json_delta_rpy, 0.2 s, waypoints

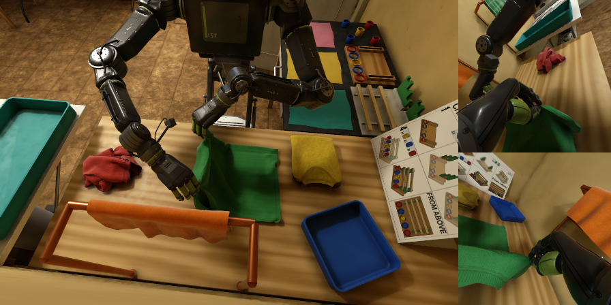R 654 -43 159, 20 32 -93, 49 78 37, 0, tips 16 49 121, 22 58 126, 4 49 123, -12 50 121, -28 52 109. L 432 -44 162, 7 -11 -99, -54 83 -13, 0, tips 17 -45 122, 24 -56 126, 4 -53 124, -13 -50 122, -27 -51 109. Base. Camera 907 92 812, -51 -5 -86, -10 100 0

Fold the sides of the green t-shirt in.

{"right": {"position": {"x": 0.3, "y": -24.4, "z": -19.6}, "rotation": {"roll": -2.0, "pitch": 0.9, "yaw": -0.5}, "thumb": {"thumb_x": 2.9, "thumb_y": 19.9, "thumb_z": -10.8}, "index": {"index_x": -1.8, "index_y": -19.0, "index_z": -8.1}, "middle": {"middle_x": 0.7, "middle_y": -0.8, "middle_z": -1.2}, "ring": {"ring_x": 0.0, "ring_y": -0.1, "ring_z": 0.0}, "little": {"little_x": 0.1, "little_y": 0.0, "little_z": 0.0}}, "left": {"position": {"x": 1.3, "y": -25.1, "z": -19.1}, "rotation": {"roll": 0.8, "pitch": 0.7, "yaw": -1.5}, "thumb": {"thumb_x": 2.0, "thumb_y": -24.7, "thumb_z": -13.0}, "index": {"index_x": -4.5, "index_y": 16.6, "index_z": -7.4}, "middle": {"middle_x": 0.4, "middle_y": 6.5, "middle_z": -3.5}, "ring": {"ring_x": 0.0, "ring_y": -0.7, "ring_z": -0.1}, "little": {"little_x": 0.1, "little_y": 0.0, "little_z": 0.0}}, "base": {"forward": 0.1, "left": 0.0, "turn_left": 0.0}}
